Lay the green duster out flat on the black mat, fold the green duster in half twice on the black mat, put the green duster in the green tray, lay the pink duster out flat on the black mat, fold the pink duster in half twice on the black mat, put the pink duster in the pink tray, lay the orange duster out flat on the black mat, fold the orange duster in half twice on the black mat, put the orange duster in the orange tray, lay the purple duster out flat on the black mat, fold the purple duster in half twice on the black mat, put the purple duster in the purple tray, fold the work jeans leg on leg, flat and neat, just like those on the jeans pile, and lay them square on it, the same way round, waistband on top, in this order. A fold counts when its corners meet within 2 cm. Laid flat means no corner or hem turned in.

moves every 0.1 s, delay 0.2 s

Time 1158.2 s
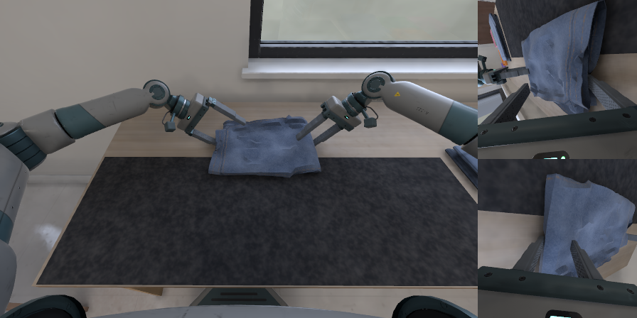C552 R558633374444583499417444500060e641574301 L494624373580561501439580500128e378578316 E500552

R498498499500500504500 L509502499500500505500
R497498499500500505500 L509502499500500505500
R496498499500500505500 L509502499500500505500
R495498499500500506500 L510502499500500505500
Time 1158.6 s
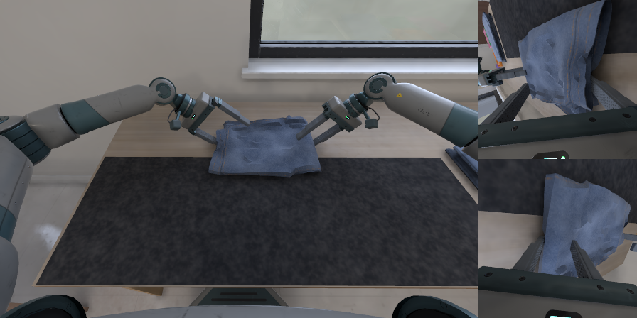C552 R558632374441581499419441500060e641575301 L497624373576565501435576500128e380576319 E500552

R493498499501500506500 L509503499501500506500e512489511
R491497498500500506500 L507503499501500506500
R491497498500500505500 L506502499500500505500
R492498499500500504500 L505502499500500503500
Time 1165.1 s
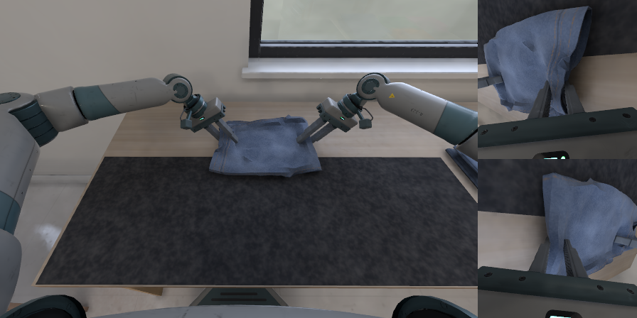C552 R556634374447585499415447500023e640574303 L494634373556583501417556500026e387567325 E500552

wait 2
R500500499500500499490 L499499499500500500490
R500500499500500499490 L499499499500500500490
R502502499500500499492 L498500500500500500490
R502502499500500499492 L498501500500500500490
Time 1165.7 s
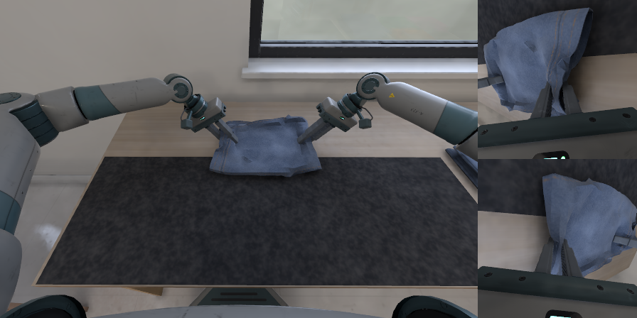C552 R555634374447584499416447499016e639574303 L494634373556583501417556500020e387568325 E500552

R503503499500500499493 L497502500500500501491e501498501
R503503499500500499493 L497502500500500501491
R503503499500501499493 L497502500500500501491
hold
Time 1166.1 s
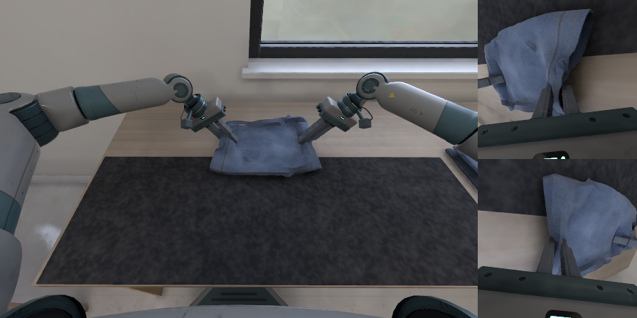C552 R555633374446584499416446499013e639574303 L494633374556583501417556500017e387567325 E500552

hold
R503503499499500498500
hold
hold
hold
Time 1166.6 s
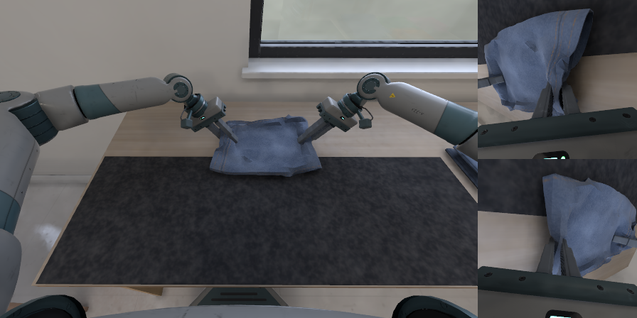C552 R555633374446584500416446499013e639574303 L494633374556583501417556500017e387567325 E500552

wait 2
R502499499500500500500 L498498499
R501495499500500501500e501496500 L499494498500500500500
R499490499500500503500 L500489498500500499500
R498484499500500504500 L500484498500500497500
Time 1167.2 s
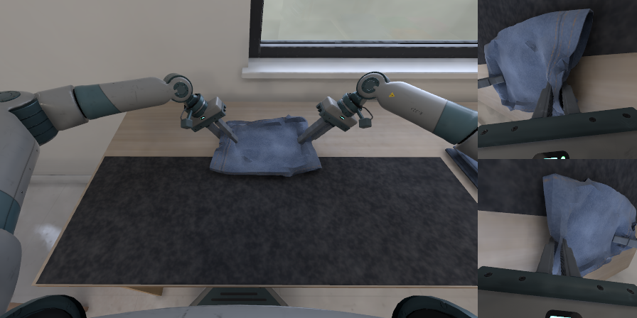C552 R555633374446584499416446499013e640574303 L494633373556583501417556500017e387567325 E500552

R496480499500500506500 L501480499500500496500
R496477499500500507500 L502477499500500494500
R495477500500500508500 L503476499500500493500
R495476501500500508500 L503476499500500492500
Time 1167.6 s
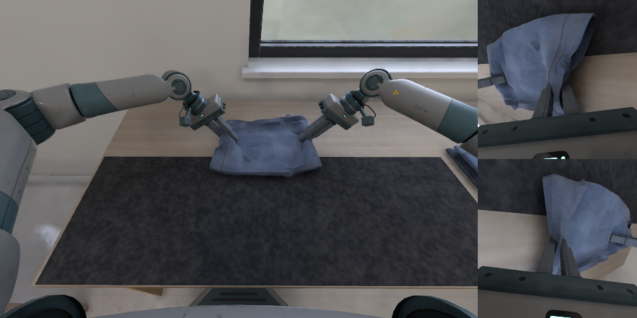C552 R554629374442581499419442499012e640573302 L495629373559581500419559500016e386565324 E500552

R496477500500500508500 L503476499500500492500
R497477498500500507500 L503476499500500493500
R498477498500500506500 L502477499500500494500
R498477498500500505500 L502477498e497495499
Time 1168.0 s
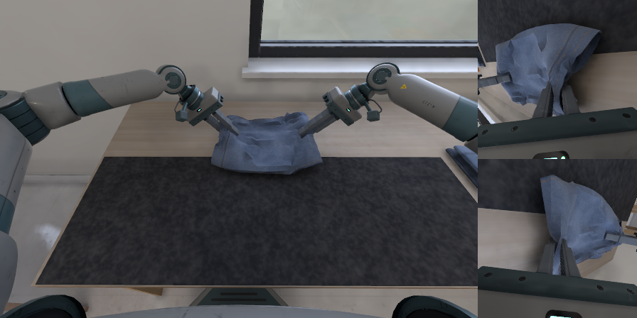C552 R553622374436577499423436500012e641572301 L496622373564577501423564500016e383566323 E500552

R498477499500500504500 L500479499500500496500
R498478499 L500479499
R499481499500500502500 L500483499500500497500
R499485499500500502500 L500486499
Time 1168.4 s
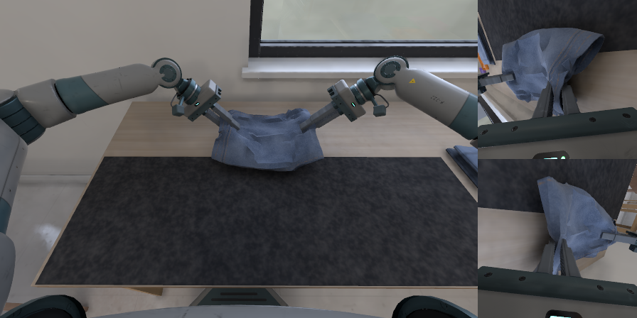C552 R553615374432573499427432500012e642571301 L497615373568574501426568500016e382564322 E500552

L499491499
R500494499 L499494499
hold
hold
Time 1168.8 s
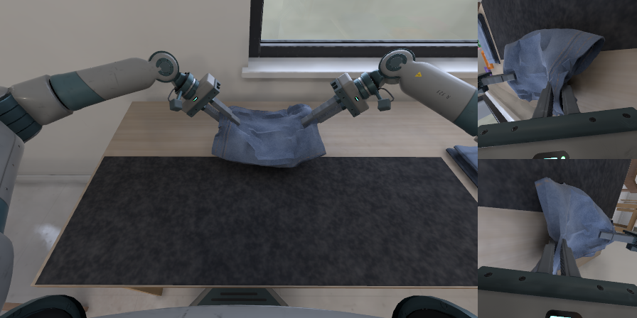C552 R553611374431572499428431500012e642570301 L497612373569573501427569500016e382563322 E500552

hold
R502493494500501500500 L501494496
R504488489500502500500 L503489494500501499500
R507482483501503500500 L506483490500502499500
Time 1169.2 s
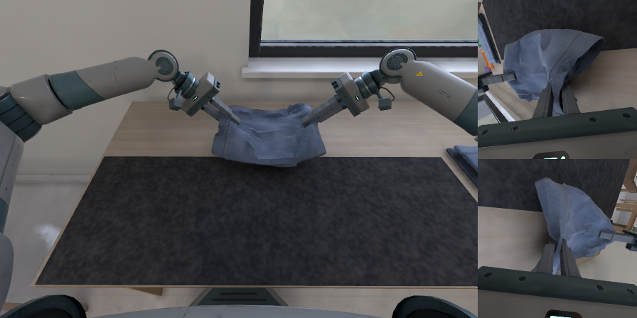C552 R553611374431572499428431500012e642570300 L497611373569573500427569500016e382563322 E500552

R510478479500504501500 L508480486500503499500
R512479475500504501500e518488477 L510480484500504500500
R513482473500505501500 L512482483500505500500
R514486470500505501500 L513486481500505500500
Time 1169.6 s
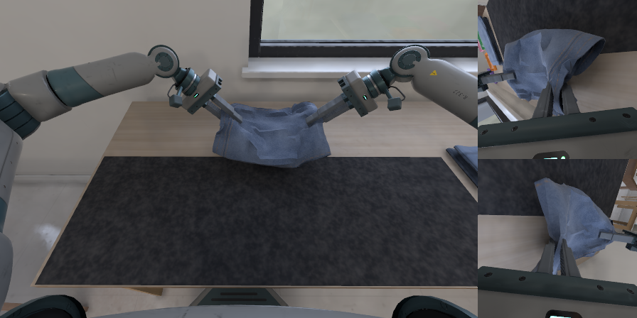C552 R555606368431572502428431502012e647567294 L499607370569572499428569502016e382560323 E500552

R514489469500506501500 L514489479500506499500
R514490468499506501500 L514491478500506499500e508497505
R514491467499506500500 L514492477500507499500
R514493467499506500500 L514493477500507499500
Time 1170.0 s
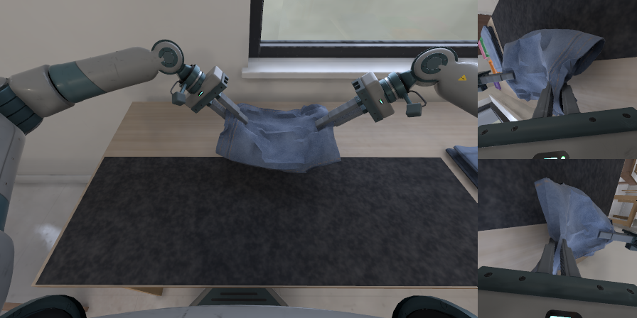C552 R560603360431572507428431507012e654564284 L504604364569573495428569506016e385559325 E500552

R514495467500506500500 L514494478500507499500
R515497467500506501500 L515495477500507499500
R515498467500506501500 L516497476500506500500
R515498467499506501500 L517498476500506500500
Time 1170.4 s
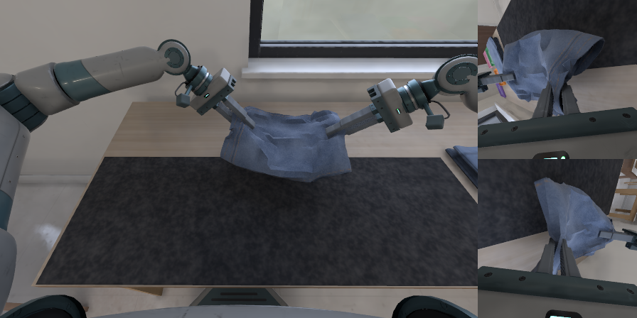C552 R565601350432572511429431511012e660561272 L509602357568572490429569512016e387559326 E500552

R514497468499505500500 L517498477500506500500
R511497472499504500500 L514497481500505499500
R509496478500503500500 L510497486500504499500
R505497486 L505497492
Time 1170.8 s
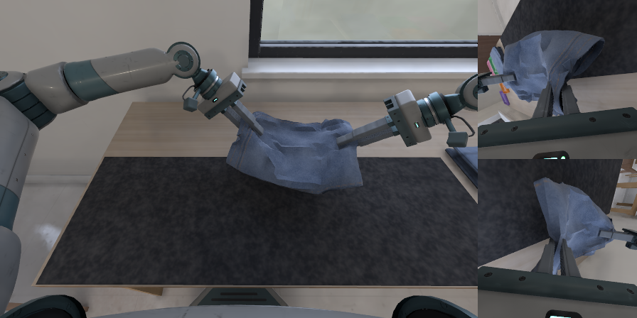C552 R569601340432572515430431516012e664558260 L515602351567573485429569516016e391559329 E500552

hold
hold
hold
hold
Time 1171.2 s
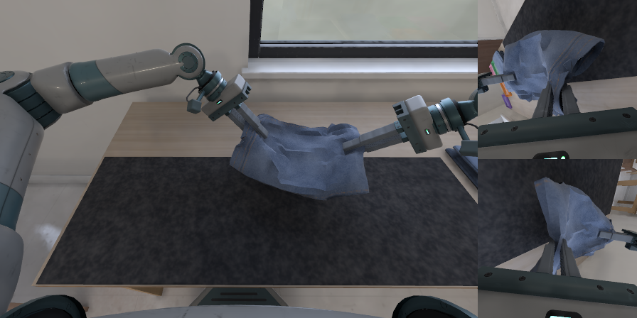C552 R571601337432572516430431517012e665556256 L516602349567572484430569517016e392559329 E500552

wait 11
R499498498
L498498499
L497498499 B500499500
R498498499 B500498500
R497498499 L496498499 B500498500
R496498499 L496498498 B500497500
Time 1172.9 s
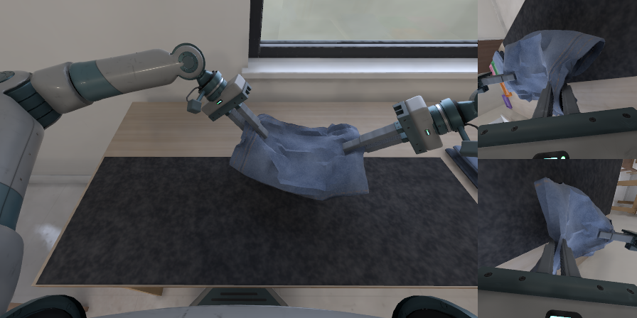C552 R571601337432572516430431517012e665556256 L516602349567572484430569517016e392559329 E500552

R495498499 L494498499e498498499 B500496500
R494498499 L493498499 B500496500
R494498499 L493498499 B500496500
R493498499 L492498499 B500495500
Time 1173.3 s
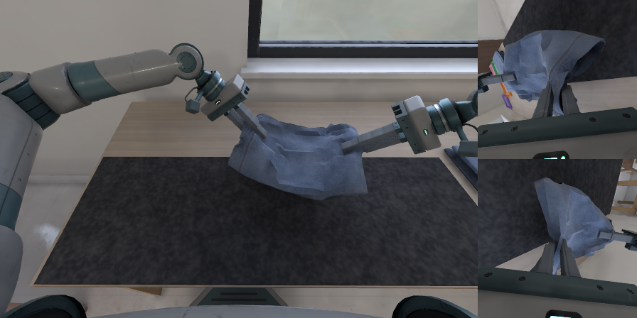C552 R569601337432572516430431517012e665556257 L515602349567572484430569517016e391558329 E500552

R492498499 L491498499 B499494500
R492498499 L491498499 B499494500
R491498498 L490498499 B500494500
R490497499 L489498499 B500493500
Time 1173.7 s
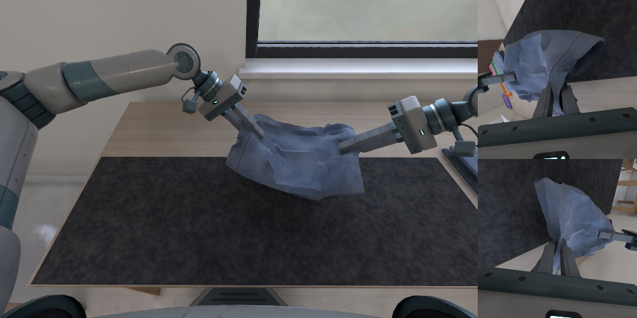C552 R567601337433572516430431517012e665557258 L513602349567572484430569517016e390558327 E500552

R489498500 L488498500 B500492500
R489498500 L488498499 B500491500
R489498499 L487497499 B499491500
R488498499 L486498500 B499491500
